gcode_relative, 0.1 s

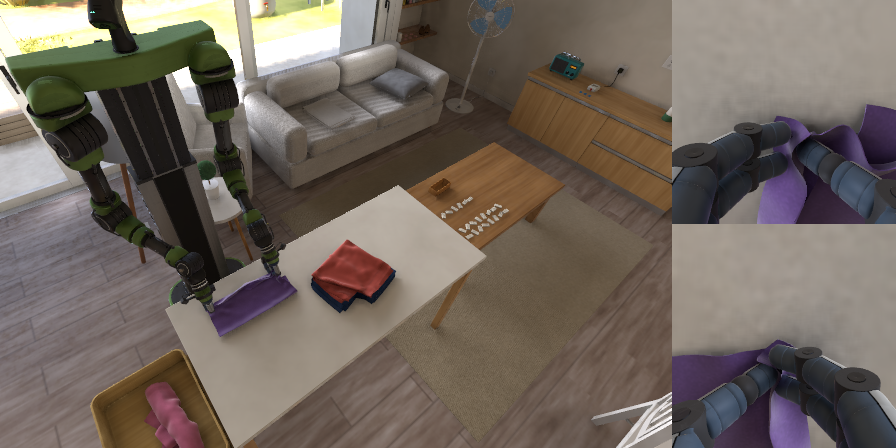R 375 -108 798, -5 0 -100, -100 5 5, 0, tips 0 -12 145, 12 -1 146, -12 0 146. L 376 190 796, -5 0 -100, 100 7 -5, 4, tips 0 17 144, 12 -4 144, -12 -4 144. Base. Camera 1217 -205 2140, -49 45 -75, 62 78 5

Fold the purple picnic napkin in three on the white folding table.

T2 G91 G1 X0.0 Y0.0 Z0.0 A0.0 B0.0 C0.0 S13.4
T2 M100 (index) 0.0 -1.9 0.5
T2 M100 (middle) 0.0 -2.0 0.1
